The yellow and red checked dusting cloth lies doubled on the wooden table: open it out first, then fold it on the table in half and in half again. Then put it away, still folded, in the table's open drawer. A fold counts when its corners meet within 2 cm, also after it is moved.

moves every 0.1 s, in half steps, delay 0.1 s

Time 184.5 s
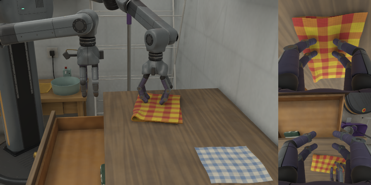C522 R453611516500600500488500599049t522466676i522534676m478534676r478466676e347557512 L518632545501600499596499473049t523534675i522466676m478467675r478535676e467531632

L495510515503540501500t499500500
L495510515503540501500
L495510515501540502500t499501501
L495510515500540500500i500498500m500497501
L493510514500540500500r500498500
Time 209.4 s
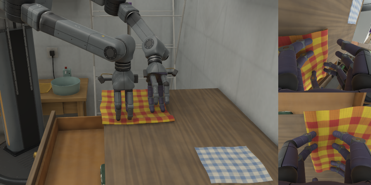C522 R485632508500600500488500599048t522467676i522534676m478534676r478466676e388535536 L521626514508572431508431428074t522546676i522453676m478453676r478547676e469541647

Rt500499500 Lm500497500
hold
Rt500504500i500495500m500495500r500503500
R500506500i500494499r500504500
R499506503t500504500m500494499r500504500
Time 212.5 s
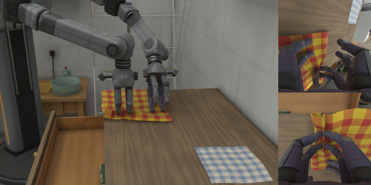C522 R485630513501600500488500599000t522487675i522506676m478506676r478485676e385535533 L521626514508572431508431428073t522546676i522454676m478454676r478547676e469541647

R502466511
R503466512 Lm500497500
R504468517
R504468517
R502470518
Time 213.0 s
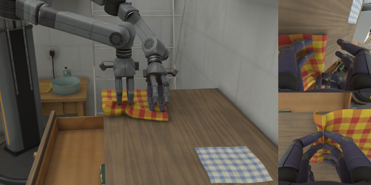C522 R486621517501600500488500599000t522487675i522506676m478506676r478485676e384531529 L520626514508572431509431428073t522546676i522454676m478455675r478547676e469541647

R502474518 Li500497500m500495501
R501482513 Lm500493501
hold
Lm500491501
hold
Lm500490502
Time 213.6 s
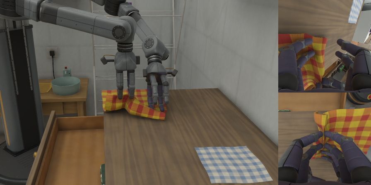C522 R487617520500600500488500599000t522487675i522506676m478506676r478485676e383528528 L520625514507572431509431428073t522546676i522454676m478457675r478547676e469541647

L504508502i500497501m500490502
R498494501 L507498503m500489502
R500490500 L507484503m500489502
R501484497 L504472502501500497500i500499500
R499480498 L499462498504500500500i500502499m500497500
R498478497 L499464498507500500500m500502499
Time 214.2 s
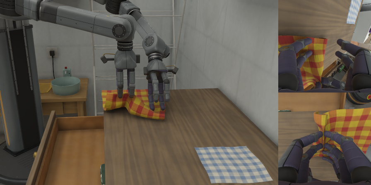C522 R487616520500600500488500599000t522487675i522506676m478506676r478486676e383528528 L521623514508572431509431428076t522546676i522451677m478448677r478547676e470538649

R500478496 L499472498510500501500i500502500m500507499
R501486497 L500484500i500501500m500507499
hold
hold
hold
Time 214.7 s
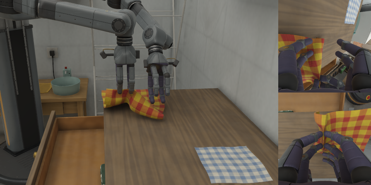C522 R487611519500600500488500599000t522487675i522506676m478506676r478486676e382526526 L521616514508576436509435424073t522546676i522454676m478453676r478547676e472532647

hold
L499500498
hold
hold
R499502487 L497500495503504498500
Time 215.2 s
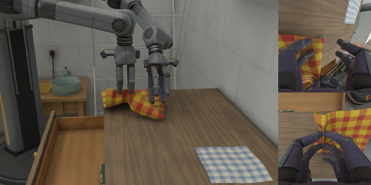C522 R487611520500600500488500599000t522487675i522506676m478506676r478486676e382526527 L521616514508576436509435424073t522546676i522454676m478453676r478547676e472532647

R497506473 L491500489504508495500
R497508466 L487502484505508492500
R497508466 L490502485505508492500
R497506469 L491500487503508493500
R498506475 L493502490502506496500
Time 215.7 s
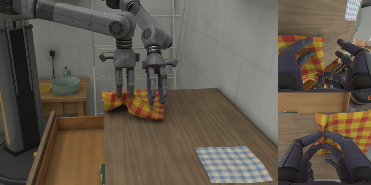C522 R486613513500600500488500599000t522487675i522506676m478506676r478486676e383526527 L519616511507578438501438422073t522546676i522454676m478453676r478547676e470532643

R499504487 L496502493503504498500
hold
R499500498
hold
hold
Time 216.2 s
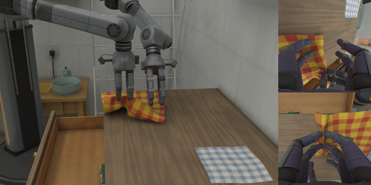C522 R486614509500600500488500599000t522487675i522506676m478506676r478486676e383527528 L518617509507579439497439421073t522546676i522454676m478453676r478547676e469532641

hold
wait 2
L493508497498502497500
L488516493497506495500
L487518494498506497500
L491512494498504497500
